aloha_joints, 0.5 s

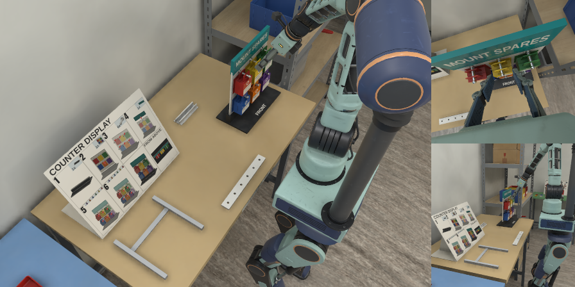R joints 82 10 32 125 33 32 -76, 386 -291 1080, 48 -1 -88, -2 -100 0, 52. Torso joints 417. Base. Camera -73 748 2018, 34 -52 -79, -84 -55 0
[1.425, 0.166, 0.551, 2.188, 0.570, 0.552, -1.327, 0.38, 0.417, 0.000, 0.000, 0.000]

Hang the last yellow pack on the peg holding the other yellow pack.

[1.504, -0.081, 0.470, 2.180, 0.596, 0.851, -1.371, 0.73, 0.416, 0.000, 0.000, 0.000]
